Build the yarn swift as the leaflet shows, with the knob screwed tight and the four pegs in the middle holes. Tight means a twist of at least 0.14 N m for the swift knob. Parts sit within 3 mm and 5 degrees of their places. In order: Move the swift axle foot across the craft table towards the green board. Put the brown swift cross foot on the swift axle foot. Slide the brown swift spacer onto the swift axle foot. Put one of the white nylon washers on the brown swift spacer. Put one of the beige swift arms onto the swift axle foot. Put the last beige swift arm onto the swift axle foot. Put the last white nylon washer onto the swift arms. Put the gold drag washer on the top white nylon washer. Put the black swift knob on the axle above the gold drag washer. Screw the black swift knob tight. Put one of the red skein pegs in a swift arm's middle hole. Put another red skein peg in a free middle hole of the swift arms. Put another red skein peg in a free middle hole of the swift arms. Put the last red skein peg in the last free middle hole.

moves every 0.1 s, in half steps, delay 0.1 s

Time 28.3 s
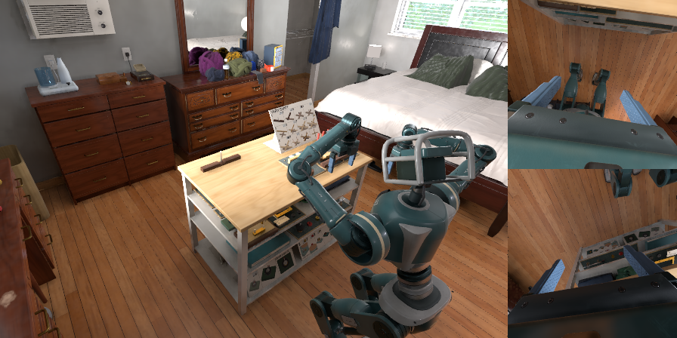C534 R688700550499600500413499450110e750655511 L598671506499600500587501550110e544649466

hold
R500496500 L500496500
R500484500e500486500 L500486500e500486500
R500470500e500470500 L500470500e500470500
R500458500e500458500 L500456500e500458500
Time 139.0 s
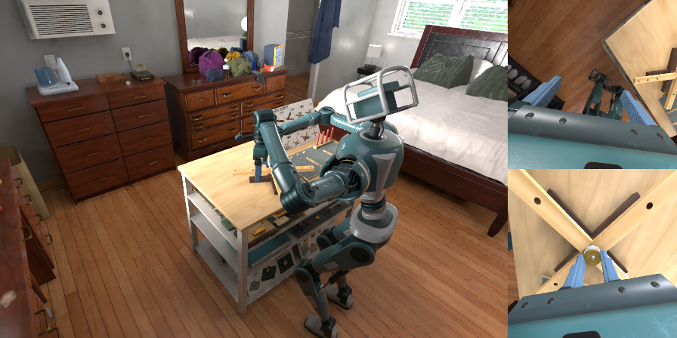C534 R534723588495600502408495539029e605654614 L509653470500600499524501597110e533631407

R502508498
R498506500500500498500
R494508500498500496500
R496508500495500492500
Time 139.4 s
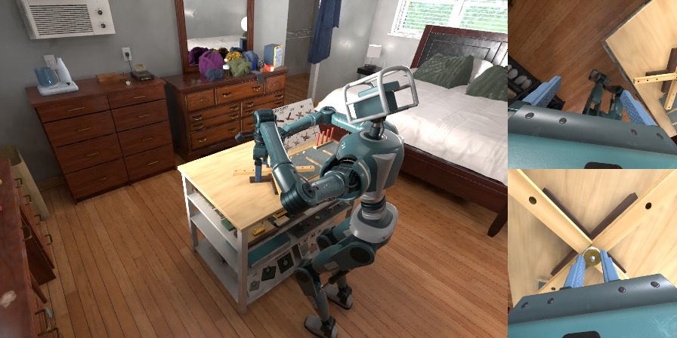C534 R534725587493600503408493539029e605654614 L509653470500600499524501597110e533631407

R498506502495500490500
hold
R500504500500500498500
hold
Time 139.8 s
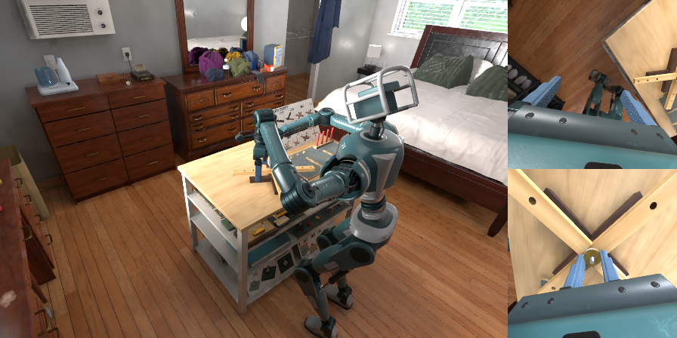C534 R534725587499600501408498539029e603655613 L509653470500600499524501597110e533631407

hold
R500504500500500500516
hold
hold
hold
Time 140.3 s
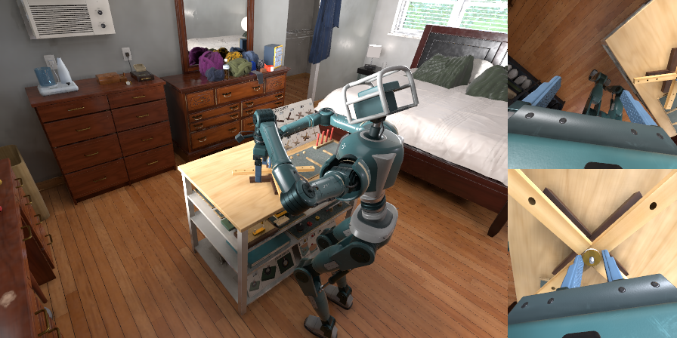C534 R534726587499600501408499539044e603655613 L509653470500600499524501597110e533632407

R506482504
R519450511
R544444523500500500506
R574470533
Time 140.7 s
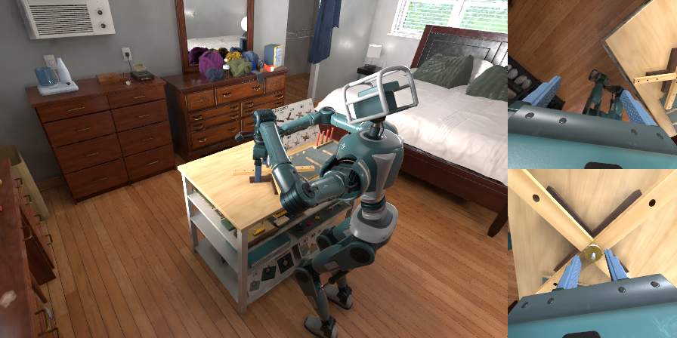C534 R536719589498600501408498539045e608651616 L509653470500600499524501597110e533631407

R595498544
R600510551
R600512553
R598514553
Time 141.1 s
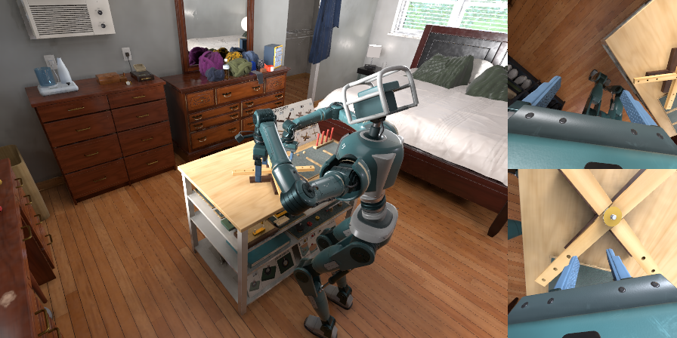C534 R556719598498600501408498539051e628650626 L509653470500600499524501597110e533632407

R598512553e604500525
R598510555e605496517
R596508556500500498500
R596508556
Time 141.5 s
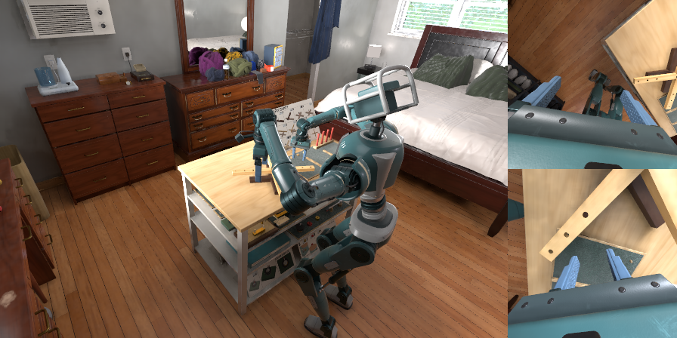C534 R576721610498600501408498539051e650651630 L509653470500600499524501597110e533631407

R596508558
R598508559
R600508559
R600506557
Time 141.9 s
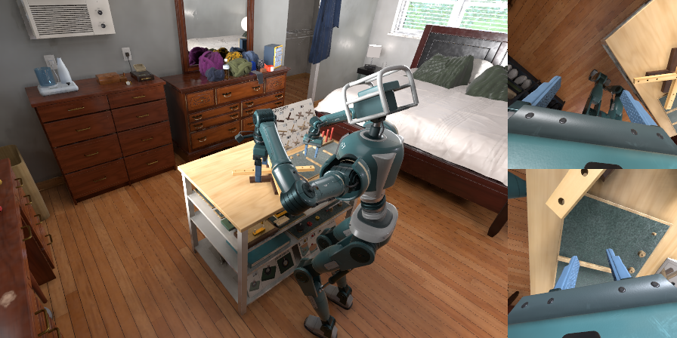C534 R597722622499600500408499539051e673652627 L509653470500600499524501597110e533631407

R600506555
R600508553
R600510555
R596508558
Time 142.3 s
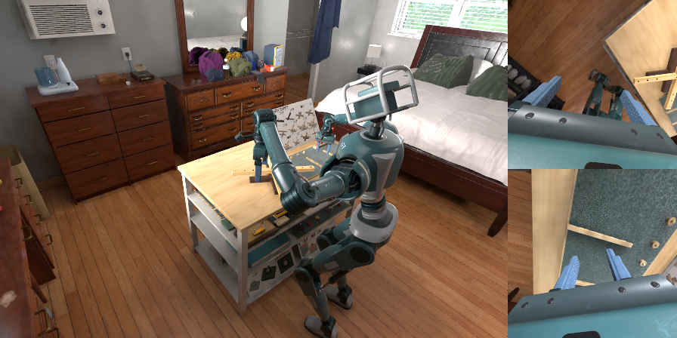C534 R618724634499600500408499539051e693654619 L509653470500600499524501597110e533631407

R596506558
R600508557
R602510559e547508459
R600510559e536510463
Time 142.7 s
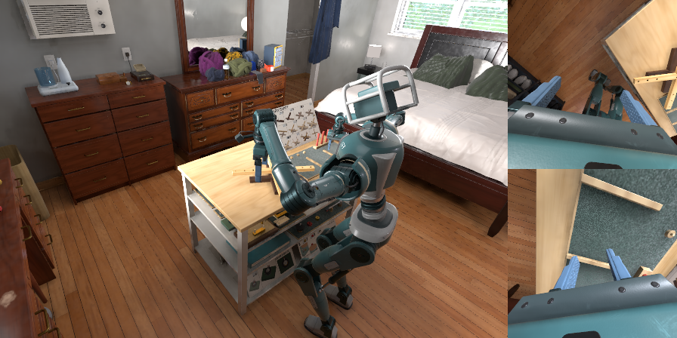C534 R639726646499600500408499539051e705655610 L509653470500600499524501597110e533632407

R600508559e530510470
R602506559
R602508555
R594510552
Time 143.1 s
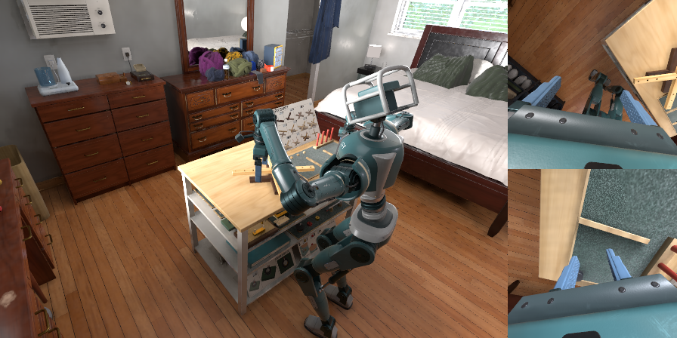C534 R661727658499600500408499539051e710656604 L509653470500600499524501597110e533631407

R577508541
R558504530
R537500517
R517500509
